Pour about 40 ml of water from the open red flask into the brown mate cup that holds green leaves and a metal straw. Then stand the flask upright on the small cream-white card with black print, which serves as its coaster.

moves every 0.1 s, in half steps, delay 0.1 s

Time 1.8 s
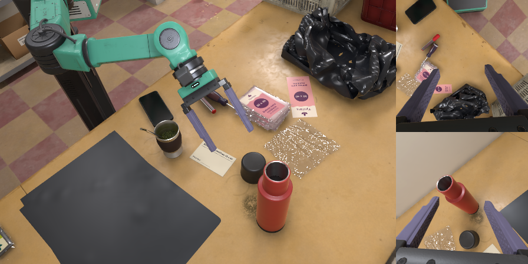C552 R504640352544566439412544484080e405608405 L484608496499600500500500600080e446580553

R545432497436470526500e531496510
R535440501447478520500e523494507
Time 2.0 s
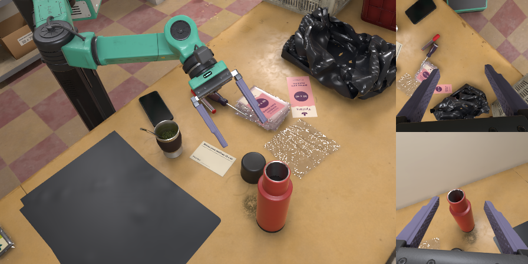C552 R511632350547552429412525460080e409607406 L484608496499600500500500600080e446580553

R522456502462486515500
R511472504478492508500
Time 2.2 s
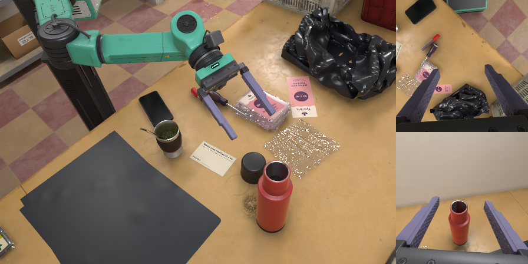C552 R516624350550540423415505448080e412606407 L484608496499600500500500600080e446579553

R503488505
hold
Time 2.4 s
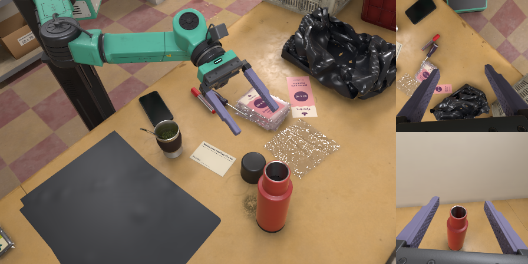C552 R517622350550536422416500446080e413606407 L484608496499600500500500600080e446579553

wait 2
R498496502
R498500502 L497502504
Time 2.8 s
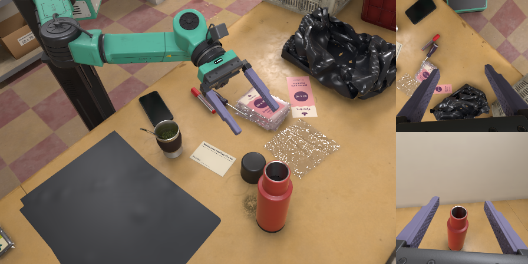C552 R517622350551536422416500446080e413606407 L484608496499600500500500600080e446579553

R497508504e502510500 L497510504e499516496
R497520504e502524500 L497522504e499528494
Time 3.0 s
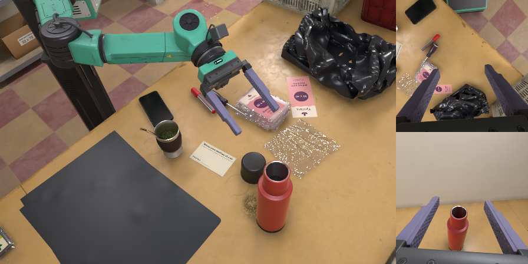C552 R517623350551536422416500446080e413606407 L484609496499600500500500600080e446580553

R498532502e504536501 L498534502e499538496
R498544502e504540501 L498544502e502542500
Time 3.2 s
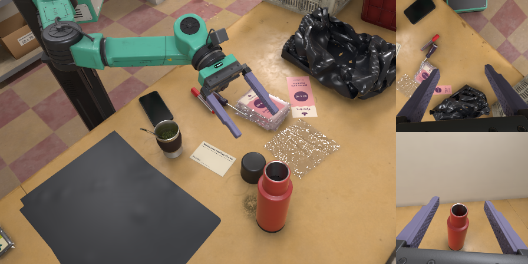C552 R517626350551536422416500446080e413609407 L484612496499600500500500600080e446583553

R498546502e502540500 L496548501e504544503
R498536502e502538500 L495540503e500540498
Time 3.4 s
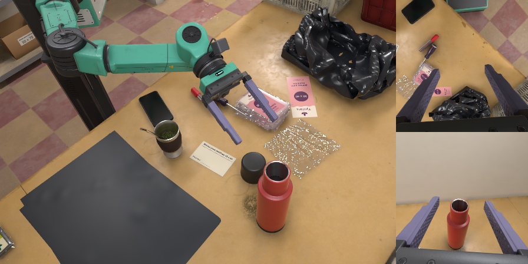C552 R517632350551536422416500446080e413613407 L484618496499600500500500600080e447587553

R497536504e502540500 L497538504e499540496
R497534504e504540501 L497536504e499540496
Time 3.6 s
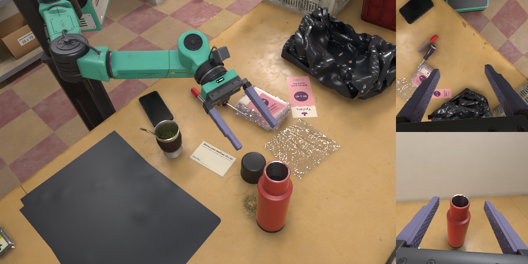C552 R517636350551536422416500446080e413617407 L484622496499600500500500600080e447592554

R498536502e504538501 L497536504e499540496
R498538502e502540500 L497538504e499540496
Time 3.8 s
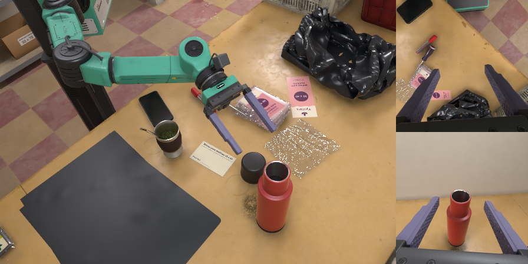C552 R517640350551536422416500446080e413622407 L484626496499600500500500600080e447596553

R498538502e502542500 L497540504e499540496
R497536504e502542500 L498538502e499542496
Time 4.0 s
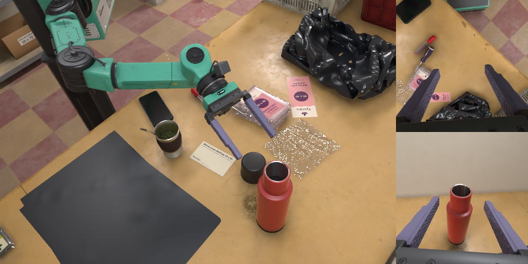C552 R517645350551536422416500446080e413626407 L484631496499600500500500600080e447601553

R497534504e504540501 L498536502e499540496
R498534502e504538501 L495536503e498538498
